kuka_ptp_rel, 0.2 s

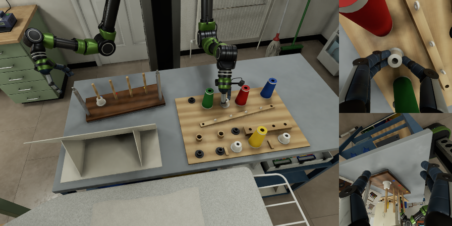R joints 70 21 103 46 -104 159, 346 -602 96, 14 39 -91, -94 33 0, 110, tips 0 -65 146, 12 62 147, -12 63 147. L joints -6 16 102 8 -77 151, 625 177 41, 12 19 -98, 85 -53 0, 24, tips 0 21 145, 12 -19 146, -12 -22 147. Torso joints 597. Base. Camera 1207 -209 813, -59 10 -80, 21 98 -4

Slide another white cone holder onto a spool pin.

R: GRIP(110.3)
L: PTP_REL {A1 -0.04, A2 0.07, A3 -0.01, A4 -0.03, A5 -0.06, A6 0.05}
L: GRIP(8.8)
L: SET_index({index_x 0.0, index_y 1.0, index_z -0.3})
